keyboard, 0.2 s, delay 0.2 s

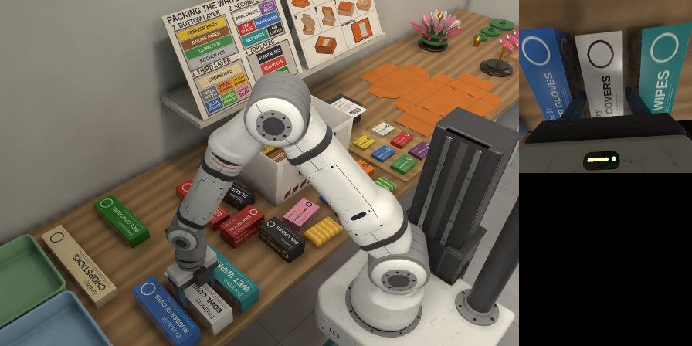R -154 943 650, 1 100 0, 74 0 68, 72. Base. Camera 986, 0 65 76, 100 0 0

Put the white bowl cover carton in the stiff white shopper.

> a1 x20
